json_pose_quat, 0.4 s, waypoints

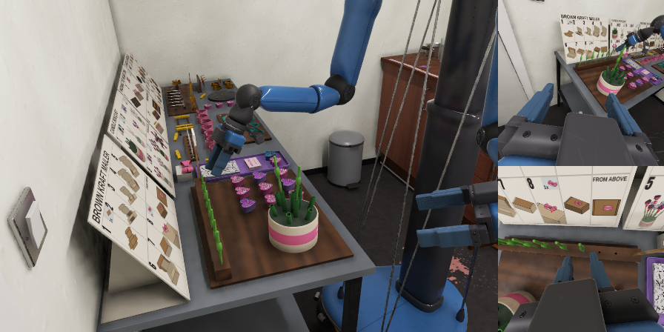R 612 -231 148, 57 -1 -82, -2 -100 0, 32. L 461 333 256, 60 -72 -35, -77 -64 0, 94. Base. Camera 957 647 660, -41 -78 -48, -87 49 -6
{"right": {"position": [0.612, -0.231, 0.148], "rotation": [0.002, 0.954, -0.011, 0.299], "gripper": 0.032}, "left": {"position": [0.461, 0.333, 0.256], "rotation": [0.243, 0.743, -0.346, 0.518], "gripper": 0.094}, "base": [0.000, 0.000, 0.000]}

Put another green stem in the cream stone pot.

{"right": {"position": [0.647, -0.233, 0.098], "rotation": [0.006, 0.953, -0.017, 0.302]}}
